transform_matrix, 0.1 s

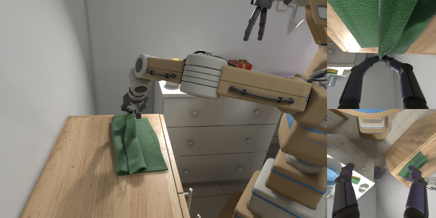R 297 30 1176, 0 10 -99, 6 99 10, 126, tips 0 -74 146, 0 74 147. L 625 315 863, 48 -35 -80, 59 81 1, 1, tips 0 8 145, 0 -10 146. Camera 76 870 1304, 51 -71 -48, -80 -60 5
right matrix: -0.998 0.057 0.001 0.297 0.057 0.993 0.105 0.030 0.005 0.104 -0.995 1.176; gripper: 0.126; thumb: 0.000 -0.074 0.146; index: 0.000 0.074 0.147
left matrix: -0.645 0.592 0.483 0.625 0.478 0.806 -0.350 0.315 -0.597 0.005 -0.802 0.863; gripper: 0.001; thumb: 0.000 0.008 0.145; index: 0.000 -0.010 0.146

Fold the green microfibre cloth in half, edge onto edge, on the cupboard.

left matrix: -0.637 0.598 0.485 0.626 0.478 0.801 -0.360 0.314 -0.604 0.003 -0.797 0.863; gripper: 0.000; thumb: 0.000 -0.017 0.131; index: 0.000 0.025 0.124
